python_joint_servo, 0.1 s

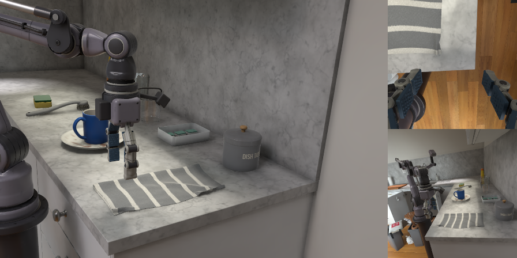R joints 45 -23 100 0 90 -41, 187 -187 129, 1 0 -100, -8 -100 0, 85. Camera -125 -877 452, 55 78 -30, 83 -56 6
arm.servo_j([0.788, -0.397, 1.745, 0.004, 1.564, -0.710])
arm.gripper.move(0.085)

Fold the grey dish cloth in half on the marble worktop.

finish()
